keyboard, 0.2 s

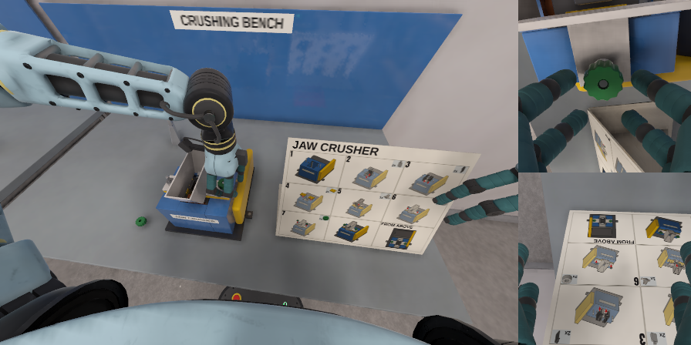R 387 270 123, 0 100 0, -100 0 9, 112, tips 19 -66 131, 19 66 131, -19 66 131, -19 -66 131. L -72 357 238, 0 100 0, 26 0 97, 41, tips 19 28 131, 19 -29 131, -19 -22 130, -19 22 130. Camera 541, 0 79 61, 100 0 0

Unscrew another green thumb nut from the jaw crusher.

L> a2 s5 e16 x1 middle 0 -1 0 ring 0 1 0
